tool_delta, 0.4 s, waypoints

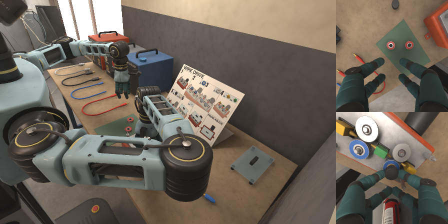R -51 512 457, -2 99 -14, 96 -2 -29, 20, tips 18 -18 131, 19 17 131, -19 6 127, -19 -6 127. L -197 454 767, 0 100 0, 1 0 -100, 28, tips 19 22 131, 19 -22 131, -19 -21 131, -19 22 131. Base. Camera 1456, 3 58 81, 100 -6 0

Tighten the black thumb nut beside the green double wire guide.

R502493500506499545485t500511497i497486495m500496498r500504498 L500500500500500500501t500500500i500499500m500500499r500499500 B500500500
